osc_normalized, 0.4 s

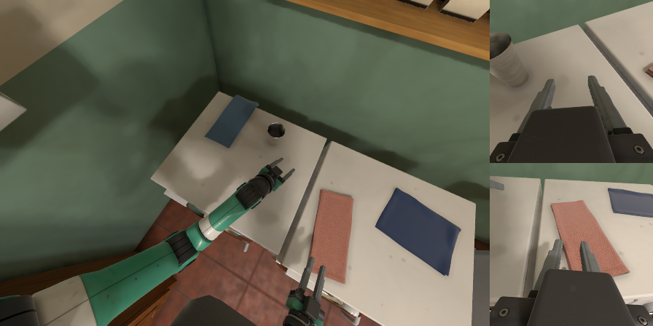R 256 -216 97, 89 -13 -43, -15 -99 1, 26. L 521 -7 68, 80 -27 -54, -32 -95 -1, 50. Base. Camera 249 27 669, 32 18 -93, 48 -88 0

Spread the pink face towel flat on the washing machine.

[-0.102, 0.046, -0.069, 0.021, 0.188, 0.058, 0.34, -0.134, -0.500, 0.024, 0.005, 0.006, -0.177, 0.12, 0.000, 0.000, 0.000]
